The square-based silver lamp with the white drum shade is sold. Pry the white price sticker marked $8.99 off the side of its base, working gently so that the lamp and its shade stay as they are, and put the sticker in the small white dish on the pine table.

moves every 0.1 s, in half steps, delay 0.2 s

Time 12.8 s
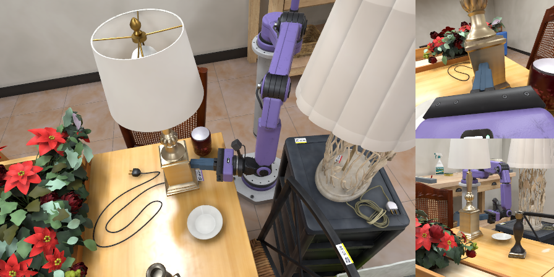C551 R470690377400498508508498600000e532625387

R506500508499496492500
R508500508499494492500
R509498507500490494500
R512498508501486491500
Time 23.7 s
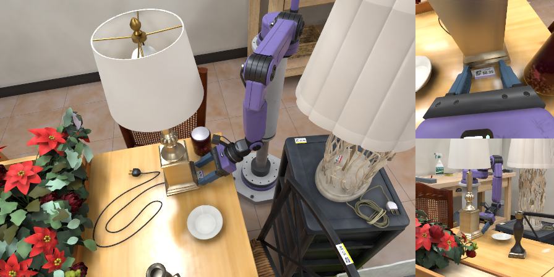C551 R474712380418554484480500598053e522613390

hold
R499502503500500500497
R499502503
R499502503500500500496
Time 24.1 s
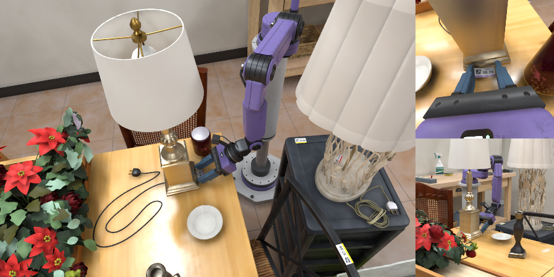C551 R474712380418555483480500598046e521613390

R498502505
R498502505500500500496
R500502504
R500502504499500498495
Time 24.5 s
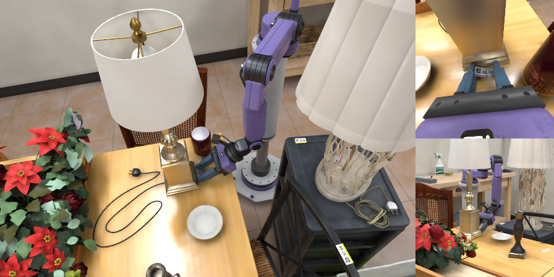C551 R474712381418554483480500598039e521613391

R498502505
R498502505502500499496
R500502504
R499504507
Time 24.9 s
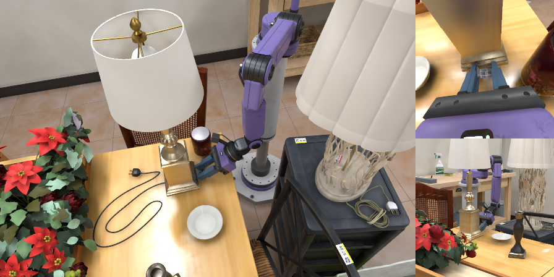C551 R474711381418555483480500598030e520613391

hold
hold
hold
R501502502500502500497
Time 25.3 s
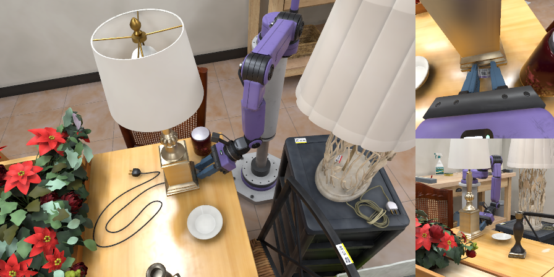C551 R474711382418554483480500598027e520613391

R500502500500502500493
hold
R501502497499500498497
R500502496
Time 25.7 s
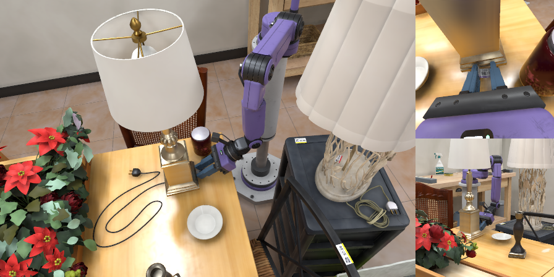C551 R474711382418554484481500598020e521613391

R501502497502500499497
R501500497
R501500497500498500496
R500500496
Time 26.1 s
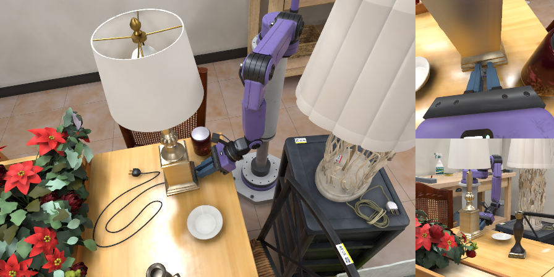C551 R474711381418555484481500598014e521613391

R500502496499500498500
R502502495
R502502495500500500496
R501502493
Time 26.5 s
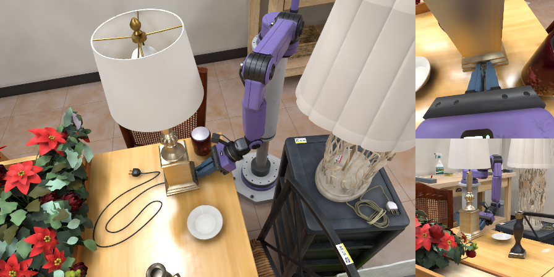C551 R474711381418555484481500598011e521612391

hold
hold
hold
hold
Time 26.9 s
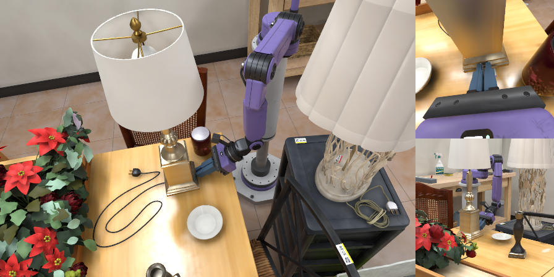C551 R474710380417554485481499598007e522612390

hold
hold
hold
hold
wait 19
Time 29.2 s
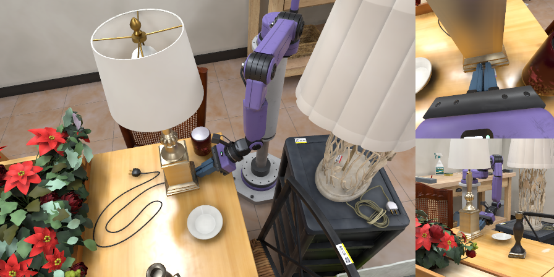C551 R474710380417554485481499598007e522612390

hold
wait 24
R501504497
R500500500
R501498502
